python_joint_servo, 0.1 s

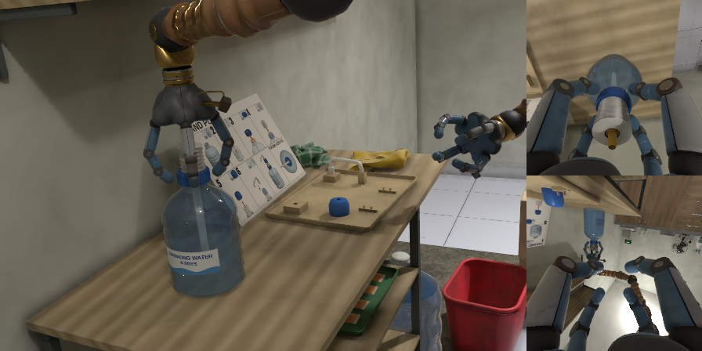R joints -64 -47 24 102 146 -48 173, 323 -59 165, 28 96 3, -76 20 62, 60, tips 0 -40 179, 40 0 179, 0 39 179, -40 0 179. L joints 69 74 -98 91 74 -82 -23, 662 503 255, 0 0 -100, -69 72 0, 77, tips 0 48 179, 48 0 179, 0 -48 179, -48 0 178. Torso joints 557. Camera -125 1329 615, 56 -76 -32, -82 -56 -10
right.servo_j([-1.125, -0.819, 0.420, 1.779, 2.550, -0.838, 3.011])
right.gripper.move(0.060)
right.move_thumb(0.000, -0.040, 0.179)
right.move_index(0.040, 0.000, 0.179)
right.move_middle(0.000, 0.039, 0.179)
right.move_ring(-0.040, 0.000, 0.179)
left.servo_j([1.212, 1.292, -1.713, 1.580, 1.289, -1.433, -0.399])
left.gripper.move(0.077)
left.move_thumb(0.000, 0.048, 0.179)
left.move_index(0.048, 0.000, 0.179)
left.move_middle(0.000, -0.048, 0.179)
left.move_ring(-0.048, 0.000, 0.178)
torso.move(0.557)

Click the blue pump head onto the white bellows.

right.move_index(0.040, 0.001, 0.179)
left.servo_j([1.221, 1.296, -1.707, 1.597, 1.286, -1.433, -0.392])
left.gripper.move(0.069)
left.move_thumb(0.000, 0.046, 0.179)
left.move_index(0.046, 0.000, 0.179)
left.move_middle(0.000, -0.046, 0.179)
left.move_ring(-0.047, 0.000, 0.178)
